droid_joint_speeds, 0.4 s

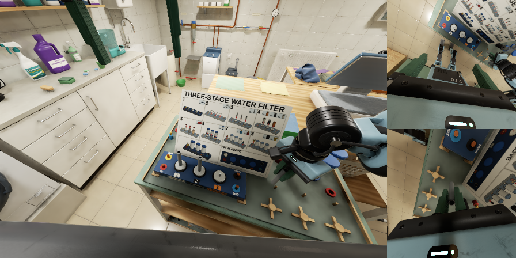R joints 112 64 -96 132 -90 88 -45, 354 -265 1000, 0 0 -100, 92 40 0, 14. L joints 138 25 -72 89 125 -115 85, 380 103 1335, -4 -8 -100, 12 -99 7, 110. Torso joints 472. Base. Head 3 45. Camera 151 4 1394, 71 4 -71, 5 -100 0

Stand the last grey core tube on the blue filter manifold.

[0.06, -0.79, 0.03, -0.23, 0.10, -0.03, 0.56, 0.92, 0.00, 0.00, 0.00, 0.00, 0.00, 0.00, 0.00, 0.00, 0.000, 0.000, 0.000, 0.000, 0.00, 0.00]
